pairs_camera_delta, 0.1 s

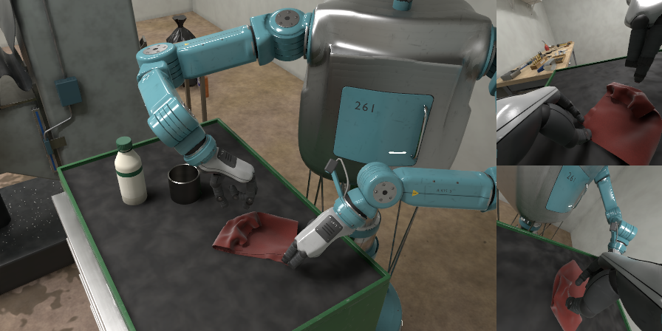R -26 76 906, 0 80 60, 100 5 -7, 15, tips 15 26 124, 15 68 125, 6 44 74. L 86 174 882, -36 52 78, 63 -48 61, 7, tips 15 -31 124, 15 -62 125, 6 -44 74. Camera 687, 0 -80 -61

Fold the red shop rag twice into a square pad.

R: position x=+0 y=+0 z=+0 grip=-1 thumb thumb_x=+0 thumb_y=+1 thumb_z=+0 index index_x=+0 index_y=+0 index_z=+0 middle middle_x=+0 middle_y=+0 middle_z=+0 | L: position x=+0 y=+2 z=+2 rotation rx=+0.1 ry=+0.1 rz=-0.3 grip=-4 thumb thumb_x=-1 thumb_y=-5 thumb_z=+0 index index_x=+0 index_y=+4 index_z=+0 middle middle_x=+0 middle_y=+0 middle_z=+0
